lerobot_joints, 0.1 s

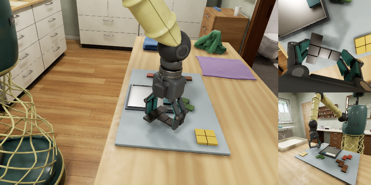R joints 136 35 2 100 -43 -40 -25, 720 -479 877, 0 0 -100, 59 -81 0, 92. Torso joints 630. Camera 510 -978 1292, 21 83 -53, 98 -21 5
{"j1.pos": 136.0, "j2.pos": 34.9, "j3.pos": 2.2, "j4.pos": 99.5, "j5.pos": -43.1, "j6.pos": -40.2, "j7.pos": -24.5, "grip.pos": 83, "t1.pos": 630.0}

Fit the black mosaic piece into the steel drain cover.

{"j1.pos": 135.8, "j2.pos": 35.5, "j3.pos": 3.5, "j4.pos": 99.7, "j5.pos": -44.7, "j6.pos": -40.8, "j7.pos": -29.1, "grip.pos": 77, "t1.pos": 630.1}
